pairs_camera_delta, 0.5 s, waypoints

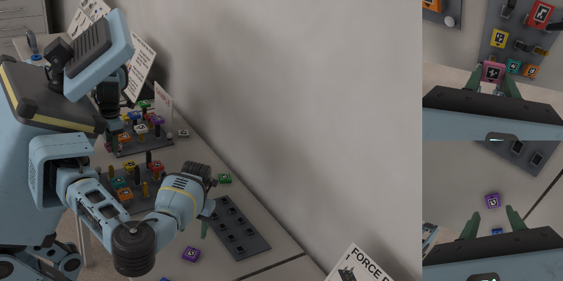R -53 267 1433, -6 83 55, 92 26 -30, 57. L -344 16 1686, -6 84 54, 50 50 -71, 43. Base. Camera 1114, 6 -83 -55

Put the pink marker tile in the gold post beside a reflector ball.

R: position x=+0 y=+0 z=+0 | L: position x=-8 y=+2 z=-5 rotation rx=-0.1 ry=+1.7 rz=+1.1 grip=-6 | base forward=+0 left=+0 turn_left=+0.0
